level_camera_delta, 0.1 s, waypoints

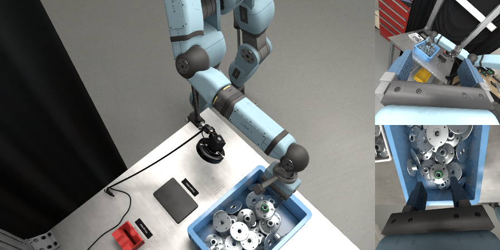R 191 1094 351, -26 92 -30, -71 3 71, 50. L 502 759 835, -45 7 -89, -85 -34 40, 94. Camera 1257, -5 88 48, 100 5 0

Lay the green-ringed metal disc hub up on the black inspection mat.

R490530490 L500501500
